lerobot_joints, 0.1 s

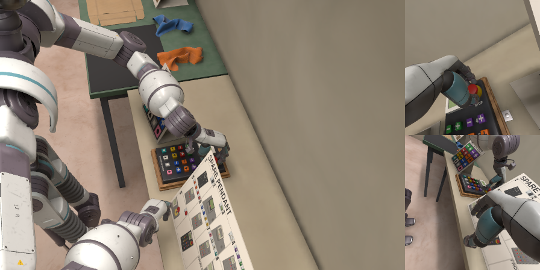R joints 31 90 -73 133 49 -16 3, 310 -293 877, 4 5 -100, 58 81 6, 70, tips 21 13 153, 30 103 155, 6 104 155. L joints 53 26 -79 108 13 -88 83, 569 -46 853, 0 0 -100, -100 -10 0, 30, tips 22 -32 153, 34 -82 155, 10 -84 155. Torso joints 569. Base. Camera 275 -1005 2094, 17 65 -74, 97 -24 1
{"right_j1.pos": 30.6, "right_j2.pos": 89.8, "right_j3.pos": -73.2, "right_j4.pos": 133.4, "right_j5.pos": 49.2, "right_j6.pos": -16.4, "right_j7.pos": 2.8, "right_grip.pos": 59, "right_thumb_x.pos": 21.3, "right_thumb_y.pos": 13.1, "right_thumb_z.pos": 153.3, "right_index_x.pos": 29.8, "right_index_y.pos": 103.3, "right_index_z.pos": 154.9, "right_middle_x.pos": 5.8, "right_middle_y.pos": 103.6, "right_middle_z.pos": 154.5, "left_j1.pos": 52.9, "left_j2.pos": 26.1, "left_j3.pos": -79.1, "left_j4.pos": 108.5, "left_j5.pos": 13.4, "left_j6.pos": -87.9, "left_j7.pos": 83.2, "left_grip.pos": 26, "left_thumb_x.pos": 21.9, "left_thumb_y.pos": -32.4, "left_thumb_z.pos": 153.4, "left_index_x.pos": 34.0, "left_index_y.pos": -82.4, "left_index_z.pos": 154.9, "left_middle_x.pos": 9.5, "left_middle_y.pos": -84.0, "left_middle_z.pos": 155.1, "t1.pos": 569.3, "forward.pos": 0.0, "left.pos": 0.0, "turn_left.pos": 0.0}

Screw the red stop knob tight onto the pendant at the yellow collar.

{"right_j1.pos": 30.6, "right_j2.pos": 89.8, "right_j3.pos": -73.2, "right_j4.pos": 133.5, "right_j5.pos": 49.2, "right_j6.pos": -16.3, "right_j7.pos": 2.8, "right_grip.pos": 59, "right_thumb_x.pos": 21.4, "right_thumb_y.pos": 12.8, "right_thumb_z.pos": 153.3, "right_index_x.pos": 29.8, "right_index_y.pos": 103.5, "right_index_z.pos": 154.9, "right_middle_x.pos": 5.8, "right_middle_y.pos": 104.0, "right_middle_z.pos": 154.5, "left_j1.pos": 52.9, "left_j2.pos": 26.2, "left_j3.pos": -79.2, "left_j4.pos": 108.6, "left_j5.pos": 13.5, "left_j6.pos": -87.6, "left_j7.pos": 82.9, "left_grip.pos": 23, "left_thumb_x.pos": 21.9, "left_thumb_y.pos": -32.4, "left_thumb_z.pos": 152.4, "left_index_x.pos": 34.0, "left_index_y.pos": -81.4, "left_index_z.pos": 153.9, "left_middle_x.pos": 9.5, "left_middle_y.pos": -82.0, "left_middle_z.pos": 154.1, "t1.pos": 569.2, "forward.pos": 0.0, "left.pos": 0.0, "turn_left.pos": 0.0}
